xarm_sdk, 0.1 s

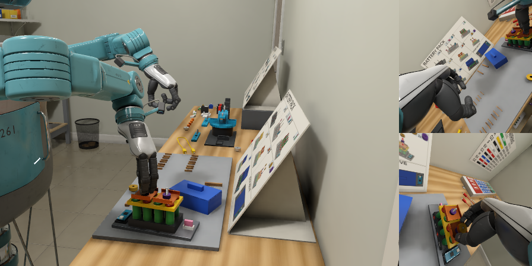R 478 -66 109, 0 0 -100, 51 -86 0, 27, tips 14 25 125, 24 67 125, 6 66 125. L 437 266 198, -1 0 -100, -97 25 1, 12, tips 18 -28 107, 18 -66 108, 6 -44 74. Camera 700 -760 442, -14 95 -28, 99 15 2
right.set_servo_cartesian([478.4, -65.6, 109.3, -179.8, -0.1, 30.8])
right.set_gripper_position(237)
right.move_thumb(13.8, 24.9, 124.6)
right.move_index(23.5, 67.2, 125.0)
right.move_middle(5.7, 66.1, 125.3)
left.set_servo_cartesian([436.6, 266.1, 198.3, 179.6, 0.1, -104.4])
left.set_gripper_position(104)
left.move_thumb(17.6, -27.8, 106.6)
left.move_index(17.9, -65.7, 108.2)
left.move_middle(6.4, -43.5, 73.8)

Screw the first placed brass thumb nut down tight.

right.set_servo_cartesian([478.3, -65.5, 109.3, -179.8, -0.1, 37.3])
right.set_gripper_position(248)
right.move_thumb(14.8, 24.9, 124.6)
right.move_index(23.5, 67.5, 125.0)
right.move_middle(5.6, 67.0, 125.2)
left.set_servo_cartesian([436.5, 266.2, 198.2, 179.6, 0.1, -104.4])
left.move_thumb(17.6, -27.9, 106.6)
left.move_index(17.9, -65.0, 108.2)
left.move_middle(6.4, -43.6, 73.7)
